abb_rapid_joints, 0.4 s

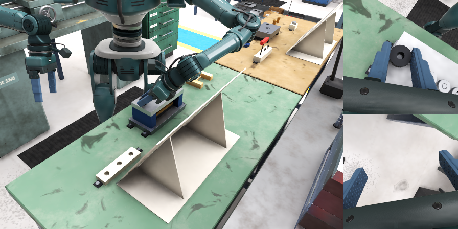R joints 73 61 -85 127 -121 80 -21, 424 -223 146, 35 0 -94, 94 -1 35, 104. L joints 66 47 -83 96 -64 63 -74, 416 88 118, -23 -67 -71, -94 33 0, 29. Torso joints 480. Base. Camera 1139 121 644, -77 7 -63, 5 100 5
T_ROB_R: MoveAbsJ [73.4,60.5,-84.9,127.0,-121.0,79.8,-20.6], vmax, fine, tool0;
T_ROB_R: g_MoveTo 104.0;
T_ROB_L: MoveAbsJ [66.1,46.5,-82.8,96.1,-64.4,62.7,-73.8], vmax, fine, tool0;
T_ROB_L: g_MoveTo 28.5;
Set_torso [480.3];
Set_base [0.0,0.0,0.0];

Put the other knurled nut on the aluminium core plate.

T_ROB_L: MoveAbsJ [66.1,46.5,-82.7,96.0,-64.4,62.7,-73.9], vmax, fine, tool0;
T_ROB_L: g_MoveTo 50.5;
Set_base [0.1,0.0,0.0];
